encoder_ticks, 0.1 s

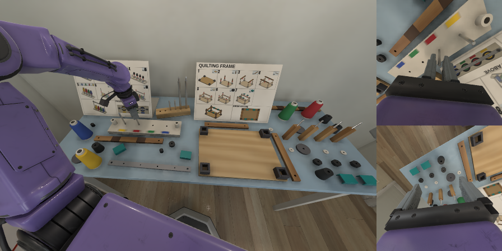R joints 150 60 45 78 65 132 141, 491 -462 1061, 0 0 -100, 0 100 0, 94. L joints 160 19 -17 105 2 -60 -30, 458 419 897, 0 0 -100, 55 84 0, 19. Torso joints 630. Base. Camera 123 25 1342, 61 21 -76, 32 -95 0
3750,2735,2558,2935,2784,3553,3652,94,3872,2260,1858,3241,2068,1362,1703,19,630,0,0,2048

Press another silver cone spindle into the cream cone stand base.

3750,2736,2558,2935,2784,3553,3651,94,3898,2250,1859,3227,2089,1313,1717,19,630,0,0,2048
